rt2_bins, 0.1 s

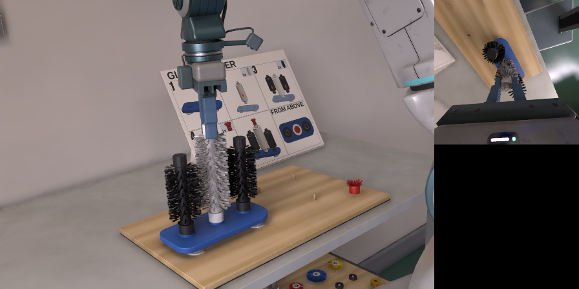R 525 99 209, 0 0 -100, -98 21 0, 23. Camera -234 418 434, 88 -38 -29, -42 -91 -7

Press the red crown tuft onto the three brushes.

0 128 128 128 128 128 128 218
